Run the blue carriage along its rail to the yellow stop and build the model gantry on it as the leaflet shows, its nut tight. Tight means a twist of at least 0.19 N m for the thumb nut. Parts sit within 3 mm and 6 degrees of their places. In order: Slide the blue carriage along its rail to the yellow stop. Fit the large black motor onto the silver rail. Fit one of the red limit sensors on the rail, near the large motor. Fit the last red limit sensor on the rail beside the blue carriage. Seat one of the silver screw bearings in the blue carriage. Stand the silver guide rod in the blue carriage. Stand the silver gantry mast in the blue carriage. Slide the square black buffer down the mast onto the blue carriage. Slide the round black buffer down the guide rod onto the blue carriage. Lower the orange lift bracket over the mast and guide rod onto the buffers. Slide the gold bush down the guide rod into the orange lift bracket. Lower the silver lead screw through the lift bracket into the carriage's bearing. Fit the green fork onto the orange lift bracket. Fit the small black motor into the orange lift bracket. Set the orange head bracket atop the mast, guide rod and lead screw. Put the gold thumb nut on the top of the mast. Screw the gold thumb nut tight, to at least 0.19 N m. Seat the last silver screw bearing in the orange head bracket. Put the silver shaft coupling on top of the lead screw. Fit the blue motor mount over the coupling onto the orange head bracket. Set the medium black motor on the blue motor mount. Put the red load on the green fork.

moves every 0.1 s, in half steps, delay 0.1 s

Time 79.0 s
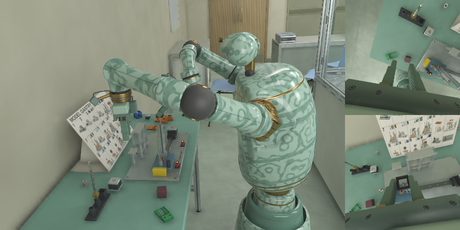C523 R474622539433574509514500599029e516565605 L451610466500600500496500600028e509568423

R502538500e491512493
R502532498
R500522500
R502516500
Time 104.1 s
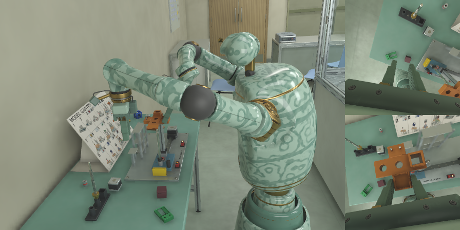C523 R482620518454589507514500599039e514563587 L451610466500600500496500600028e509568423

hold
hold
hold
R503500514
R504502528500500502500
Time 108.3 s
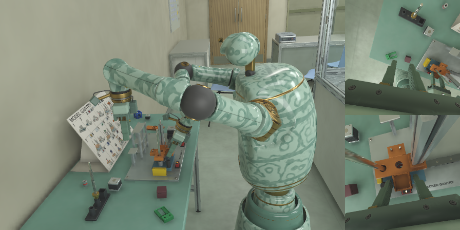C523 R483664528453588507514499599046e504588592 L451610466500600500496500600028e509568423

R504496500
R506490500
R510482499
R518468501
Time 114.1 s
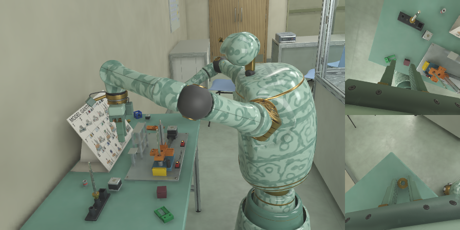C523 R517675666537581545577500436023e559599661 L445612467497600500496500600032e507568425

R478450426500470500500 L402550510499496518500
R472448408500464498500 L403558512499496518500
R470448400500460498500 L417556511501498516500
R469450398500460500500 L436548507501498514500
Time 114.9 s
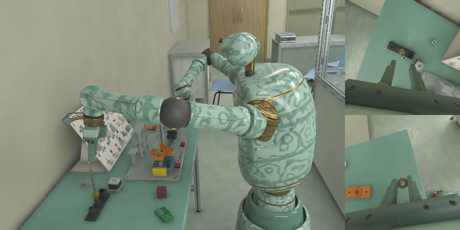C523 R506654626507581559599500488023e542584651 L417631470481598499493500600032e494580439

R469454390498458498500 L500498500
R469456390498458498500
R469458390498458500500
R469458390498456500500
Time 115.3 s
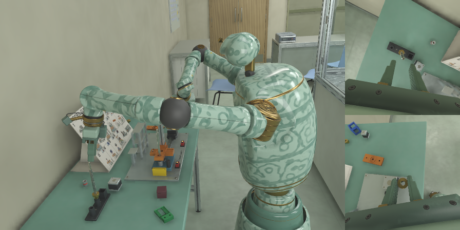C523 R500646605491581558599500516023e529576637 L417631470480598499493500600032e493580439

R469458388500456500500
R469460386500456500500
R469460386498456500500
R469460386498456500500
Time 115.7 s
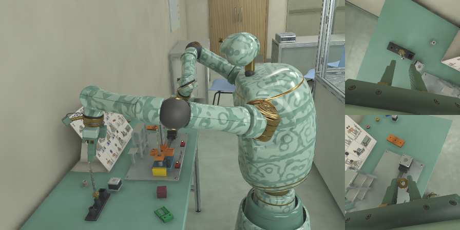C523 R492636578471581551586499551023e520569620 L417631470480598499493500600032e493580439

R469460386498456500500
R470462384498456500500
R470462384498456502500
R470462382498454502500
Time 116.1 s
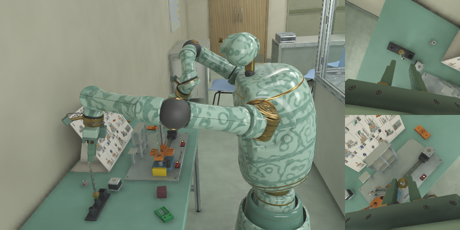C523 R485627553456581539565499576023e516564604 L417631470480598499493500600032e493580439

R470464380498454500500
R470468382498456500500
R473472388498458502500
R475478398498460502500
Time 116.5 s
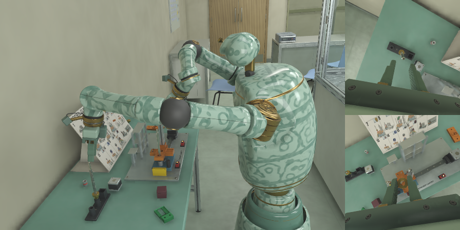C523 R479620528446581523537499593023e515562589 L417631470480598499493500600032e494580439

R481484417498468500500
R487490439498476500500
R491496461498484500500
R494504478498492500500
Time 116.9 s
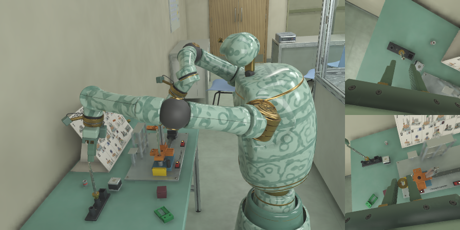C523 R475618513443581511518499598023e514564579 L417631470480598499493500600032e494580439

R499508490
R500506498
R500504500
R502504500
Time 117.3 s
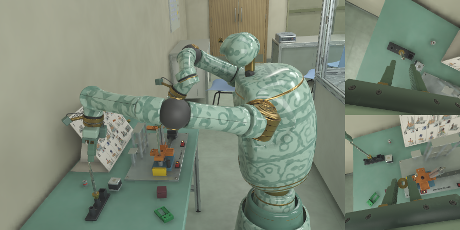C523 R475619510442581509514500599023e514565577 L417631470480598499493500600032e494580439

R502502500
hold
hold
R497500512
R494502525
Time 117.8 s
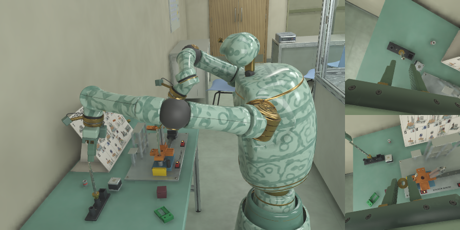C523 R475620510442581509514500599023e513566577 L417631470480598499493500600032e494580439

R491502535
R487504539
R489504535502498498500
R494504525
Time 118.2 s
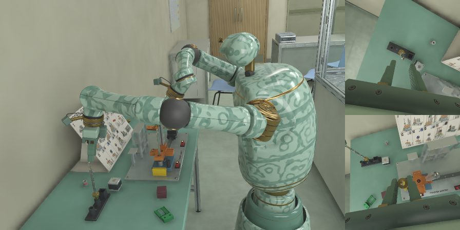C523 R472621517442581508514500599023e512566584 L417631470480598499493500600032e494580439

R497508514
R499514506
R500516502
R500516500
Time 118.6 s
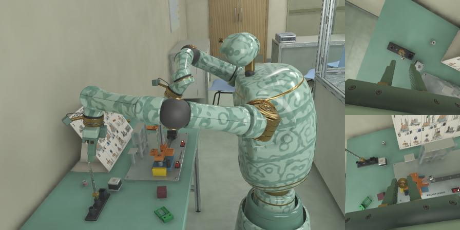C523 R471623520443582509513499599023e512567587 L417631470480598499493500600032e494580439

R502516500
R502516500
R502516500
R502516500
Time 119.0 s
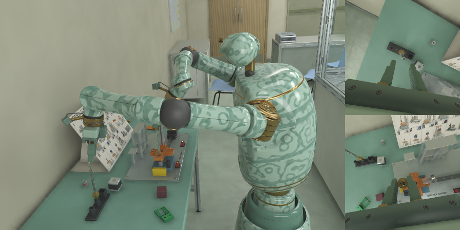C523 R471626520443582509514499599023e511569587 L417631470480598499493500600032e494580439

R502514500
R500510500
hold
R502500500
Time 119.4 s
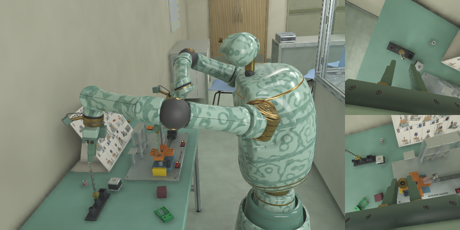C523 R471630520443582509513499599023e510571587 L417631470480598499493500600032e494580439

hold
hold
R502512500
R500528500
R500544500
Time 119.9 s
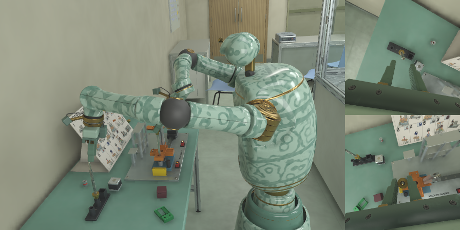C523 R471632520443582509514499599023e510572587 L417631470480598499493500600032e494580439

R502554500
R502558500500500502500
R500560500
R500560500
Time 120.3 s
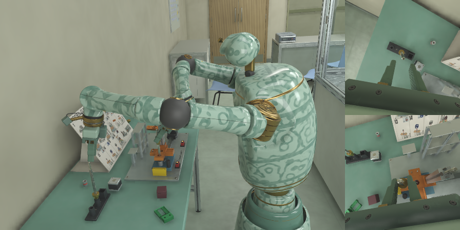C523 R471645520443581509514499599023e507578586 L417631470480598499493500600032e494580439

R502556500
R502542502
R502528502
R502522500
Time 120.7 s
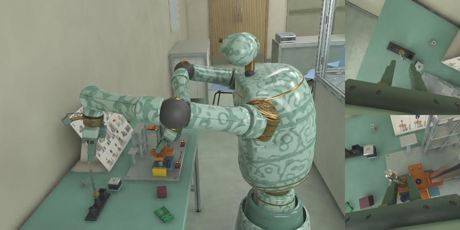C523 R471656520443581509514499599023e505585584 L417631470480598499493500600032e494580439

R502520500
R500516500
R500512500
hold
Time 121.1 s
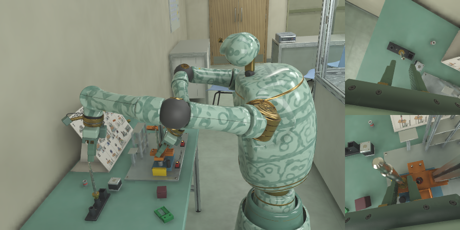C523 R471660520443581508514499599023e504588584 L417631470480598499493500600032e494580439

hold
hold
R502504500502500498510
hold
R500504500
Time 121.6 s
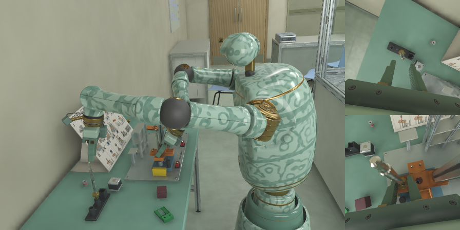C523 R471660520442581509514499599032e504588583 L417631470480598499493500600032e493580439

hold
R502502500 L500502498
R504500500 L496508498
R510492499 L494520499500500502500
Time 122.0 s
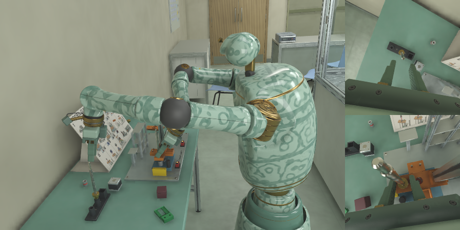C523 R471660520443581509514499599032e504588583 L417631470480598499493500600032e493581439

R516484497 L492534501
R516476497 L490542499
R518476497 L490546499
R518476499 L490542501
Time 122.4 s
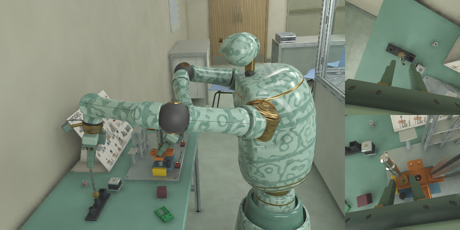C523 R473657520443582509514499599033e505586583 L415638470480598499493500600032e492584439

R518476499 L492534501
R514480499 L496522500
R508486497 L498512500
R506492498
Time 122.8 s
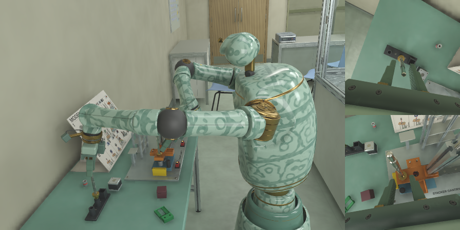C523 R476653520443582509514499599033e506582583 L413646469480598499493500600032e491589440

hold
hold
L502498500500500500468
hold
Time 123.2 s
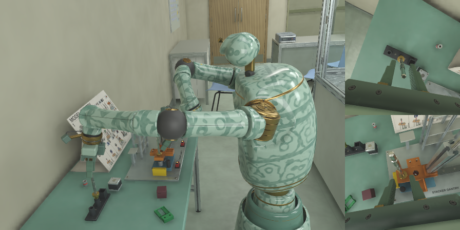C523 R477651519443582509514499599033e506582583 L413647470480598499493500600032e491589440

hold
hold
hold
hold
R506482501 L502492500
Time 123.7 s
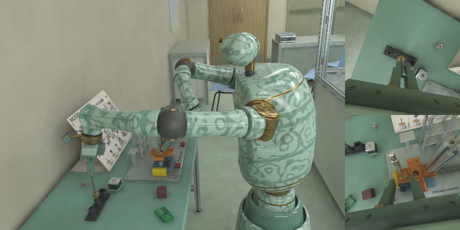C523 R477651519443582509514499599033e506582583 L413647469480598499493500600009e491589440

R508462503498500498500 L502484500
R513436509498500496500 L502470502
R515414515500500494500 L502460504498502502500
R512402525499500492500 L507446515498512502500
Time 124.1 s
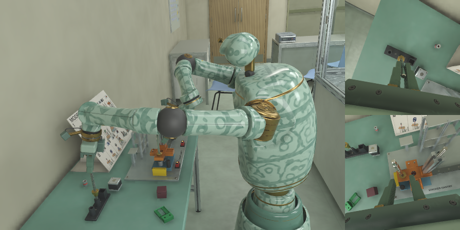C523 R479641521445583508514499599033e507577586 L413642470480598499493500600009e491588441

R507406538499500490500 L516440529500524500500
R503422560499500486500 L530436548502540500500
R499440580497500482500 L545434562500552500500
R498458595496500480500 L558436571500558500500
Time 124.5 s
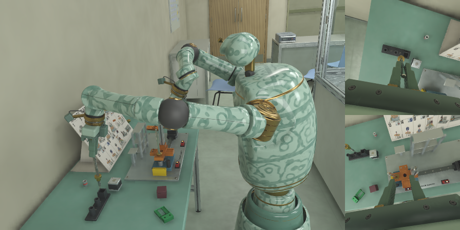C523 R480624529451587508513499599033e513567597 L416631476479598503511500599009e493581441

R497470605496502478500 L566438575500560500500
R497476607498502478500 L572440572500562500500
R497478609498500476500 L576442574500562498500
R497478609496500476500 L577444576500562498500
